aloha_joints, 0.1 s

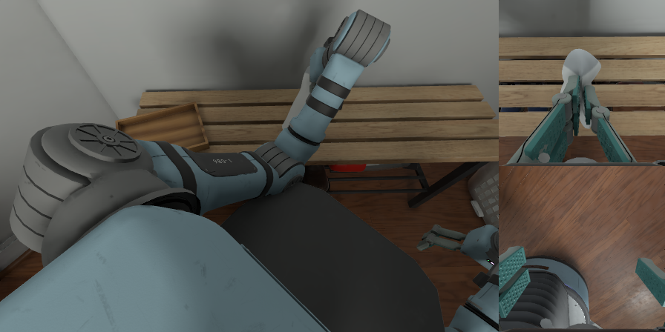R joints 32 0 83 0 -115 0, 454 -212 490, 0 0 -100, 0 -100 0, 120. L joints 43 -9 99 -35 -112 28, 531 258 668, 40 40 -83, 71 -71 0, 4. Torso joints 13. Camera 82 47 1079, 36 35 -86, 69 -72 -1
[0.757, -0.160, 1.720, -0.612, -1.962, 0.481, 0.03, 0.555, 0.000, 1.453, -0.001, -1.999, 0.000, 1.00, 0.013]

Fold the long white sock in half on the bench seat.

[0.761, -0.160, 1.714, -0.616, -1.964, 0.489, 0.00, 0.555, 0.000, 1.453, -0.001, -1.999, 0.000, 1.00, 0.013]
